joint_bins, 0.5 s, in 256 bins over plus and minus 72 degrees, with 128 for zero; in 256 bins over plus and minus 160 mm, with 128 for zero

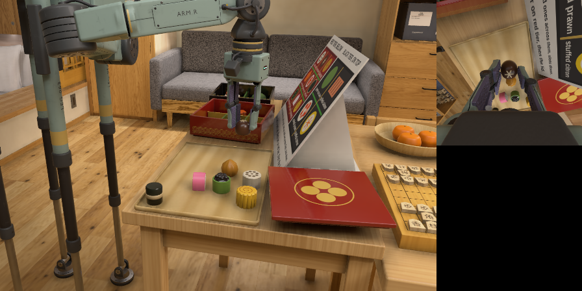R joints 84 100 -78 105 103 -98 -51, 639 -237 866, 0 0 -100, 96 -27 0, 33. Torso joints 561. Base. Camera 751 -1067 1133, -18 91 -37, 98 21 2

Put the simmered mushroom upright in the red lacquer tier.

122 134 126 137 134 134 178 64 127 128 128 128
